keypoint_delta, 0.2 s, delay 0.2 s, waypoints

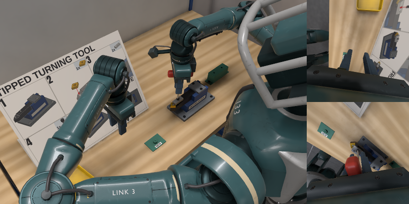R 86 649 656, 0 100 0, -6 0 100, 17. L -96 635 487, 0 100 0, -67 0 74, 32. Base. Camera 785, 0 74 67, 100 -1 0

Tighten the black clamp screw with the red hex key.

R501506500499501517501501483 L501500500500500500500500500 B499500500
